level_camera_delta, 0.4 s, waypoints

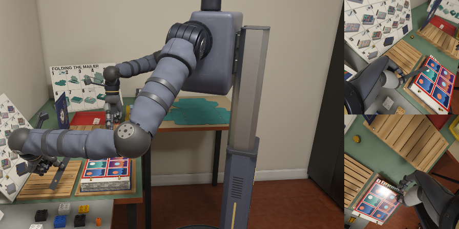R -259 483 1140, 9 67 -74, -8 74 66, 18, tips 15 30 125, 24 63 125, 7 63 126, -10 40 66, -21 39 60. L -368 512 854, 56 70 44, 81 -34 -48, 0, tips 15 -41 124, 17 -54 126, 6 -44 64, -10 -41 57, -22 -41 52. Base. Camera 631, 1 35 94, 100 -2 0

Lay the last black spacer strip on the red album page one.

R500500500500500500501t500500500i500500500m500500500l500500500 L542491505505442448500t501492497i502509497m500499499r499499499l500500499 B500500500
